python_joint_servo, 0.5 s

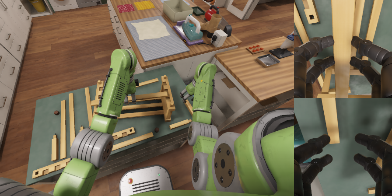R joints 24 2 42 64 135 135 12, 506 -362 90, 5 7 -100, -10 99 6, 36, tips 18 -26 146, 18 26 147, -18 26 147, -18 -26 146. L joints -26 -5 83 35 117 150 -38, 491 2 221, 1 2 -100, 100 -4 1, 21, tips 19 18 146, 18 -19 146, -18 -19 146, -18 18 145. Torso joints 764. Base. Camera 103 -15 798, 54 -10 -84, -19 -98 0
right.servo_j([0.413, 0.031, 0.731, 1.110, 2.351, 2.350, 0.209])
right.gripper.move(0.036)
right.move_thumb(0.018, -0.026, 0.146)
right.move_index(0.018, 0.026, 0.147)
right.move_middle(-0.018, 0.026, 0.147)
right.move_ring(-0.018, -0.026, 0.146)
left.servo_j([-0.454, -0.089, 1.456, 0.616, 2.049, 2.610, -0.665])
left.gripper.move(0.021)
left.move_thumb(0.019, 0.018, 0.146)
left.move_index(0.018, -0.019, 0.146)
left.move_middle(-0.018, -0.019, 0.146)
left.move_ring(-0.018, 0.018, 0.145)
torso.move(0.764)
base.move(0.000, 0.000, 0.000)

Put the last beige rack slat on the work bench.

right.servo_j([0.413, 0.030, 0.732, 1.111, 2.351, 2.350, 0.208])
left.servo_j([-0.260, -0.089, 1.602, 0.547, 1.895, 2.705, -0.654])
left.gripper.move(0.006)
left.move_thumb(0.019, -0.013, 0.130)
left.move_index(0.018, 0.022, 0.121)
left.move_middle(-0.018, 0.022, 0.121)
left.move_ring(-0.018, -0.022, 0.121)
